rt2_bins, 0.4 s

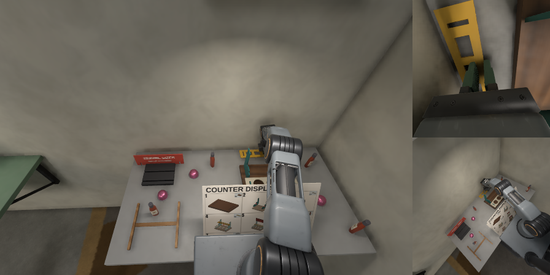R 633 -203 804, 1 -22 -98, -100 -2 0, 14. Base. Camera 20 164 1620, 68 -2 -73, -3 -100 0

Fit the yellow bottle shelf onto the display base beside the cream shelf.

0 124 128 139 128 128 128 255 128 128 128
